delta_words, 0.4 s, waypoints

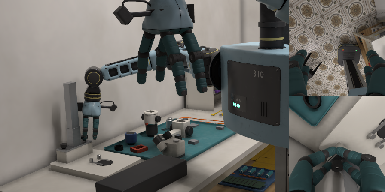R -223 484 1646, -14 99 -2, 12 0 -99, 0, tips 18 -8 128, 19 5 126, -19 18 131, -19 -17 131. L 35 137 771, 0 100 0, -47 0 88, 112, tips 19 66 131, 19 -66 131, -19 -66 131, -19 66 131. Base. Camera 567, -1 20 98, 100 5 0

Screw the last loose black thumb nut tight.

R left 4 up 1 away 8 ccw 32 open 32t500483503i500519504m500507500r500492500 L right 0 B500500500
